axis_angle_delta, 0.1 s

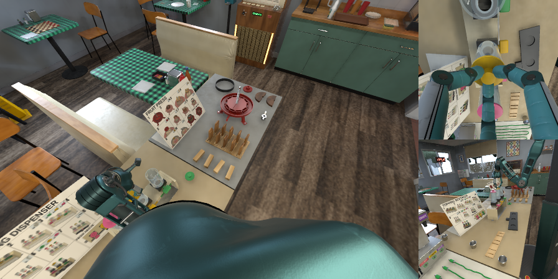R 391 165 297, 0 -1 -100, -100 0 0, 16, tips 0 -16 151, 14 8 152, -14 8 152. Base. Head -25 55. Camera 96 -30 923, 52 -24 -82, -42 -91 0

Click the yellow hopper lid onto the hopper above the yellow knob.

position: 0.0 0.0 -0.2; gripper: 0.1; thumb: 0.0 1.2 -0.6; index: -1.3 -1.3 -0.8; middle: 1.2 -0.9 -0.6
base: 0.0 0.0 0.0
